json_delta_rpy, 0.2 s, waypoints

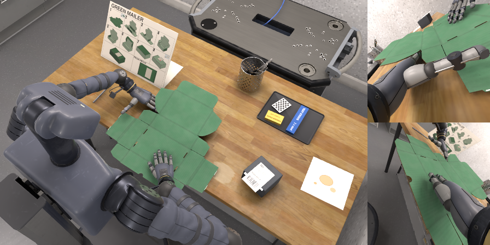R 329 -57 717, 13 13 -98, 68 71 19, 33, tips 55 104 74, 26 145 95, 7 158 97, -18 148 94, -40 123 85. L 561 216 719, -4 -25 -97, -19 95 -24, 96, tips 122 -3 32, 26 -143 97, 4 -153 102, -18 -145 97, -38 -123 85. Base. Camera -102 -491 2063, 45 32 -83, 59 -81 0

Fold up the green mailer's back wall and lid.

{"right": {"position": {"x": -0.5, "y": -2.7, "z": -13.0}, "rotation": {"roll": -1.9, "pitch": 2.1, "yaw": -0.7}, "grip": 0.19, "thumb": {"thumb_x": 0.0, "thumb_y": -0.1, "thumb_z": 0.1}, "index": {"index_x": 0.0, "index_y": -2.0, "index_z": 2.0}, "middle": {"middle_x": -3.7, "middle_y": -3.6, "middle_z": 3.2}, "ring": {"ring_x": 0.2, "ring_y": -3.3, "ring_z": 4.0}, "little": {"little_x": -0.2, "little_y": 0.6, "little_z": 0.2}}, "left": {"position": {"x": 1.3, "y": -0.2, "z": 0.1}, "rotation": {"roll": -0.1, "pitch": 0.0, "yaw": -0.1}, "thumb": {"thumb_x": -0.3, "thumb_y": 2.3, "thumb_z": -1.1}, "index": {"index_x": 1.0, "index_y": -1.0, "index_z": -2.0}, "middle": {"middle_x": 1.0, "middle_y": 2.0, "middle_z": 3.0}, "ring": {"ring_x": 0.0, "ring_y": -0.1, "ring_z": -0.1}, "little": {"little_x": 0.0, "little_y": 0.6, "little_z": 0.8}}, "base": {"forward": 0.2, "left": 0.0, "turn_left": 0.0}}
